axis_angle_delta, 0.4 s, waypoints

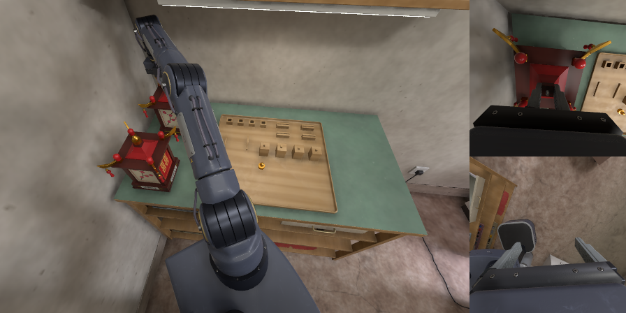R 342 -464 348, 0 0 -100, 0 -100 0, 110. L 94 814 212, 0 1 -100, 82 -57 0, 23. Base. Head 62 55. Camera 5 63 723, 27 51 -82, 88 -47 0

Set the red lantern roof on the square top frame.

right position: 0.0 0.0 0.0; rotation: 0.20 0.98 -0.03 0.1
left position: 0.0 -0.1 -0.4; rotation: -0.99 0.13 0.08 0.7; gripper: 0.1
base: 0.0 0.0 0.0
